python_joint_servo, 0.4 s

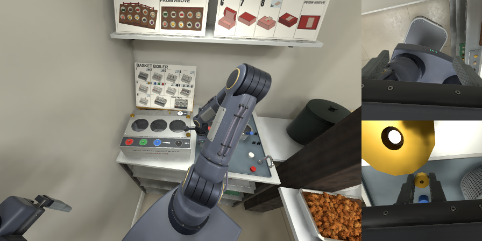R joints 68 21 19 123 -54 31 -47, 231 -467 63, -7 -7 -99, 66 -75 1, 23. L joints -42 -12 -4 114 -16 91 60, 251 156 381, 0 0 -100, 34 -94 0, 110. Torso joints 594. Base. Head -47 48. Camera 25 -59 766, 46 -49 -74, -73 -68 0
right.servo_j([1.190, 0.370, 0.324, 2.146, -0.944, 0.541, -0.816])
right.gripper.move(0.023)
left.servo_j([-0.730, -0.201, -0.066, 1.982, -0.287, 1.580, 1.041])
left.gripper.move(0.110)
torso.move(0.594)
base.move(0.000, 0.000, 0.000)
head.move(-0.819, 0.839)

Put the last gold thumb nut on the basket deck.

right.servo_j([1.232, 0.087, 0.479, 2.135, -0.587, 0.767, -1.171])
right.gripper.move(0.000)
